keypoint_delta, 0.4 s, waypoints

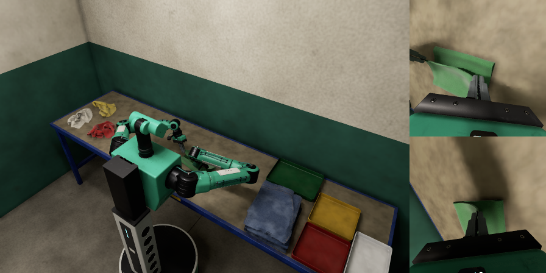R 6 1394 1392, 33 88 33, -62 47 -63, 3. L -158 1387 1548, 27 90 -33, -66 42 62, 3. Base. Camera 1470, 0 63 78, 100 0 0

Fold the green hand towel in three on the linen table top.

R475543476515485514511493509 L471544479513497503518491497 B500500500
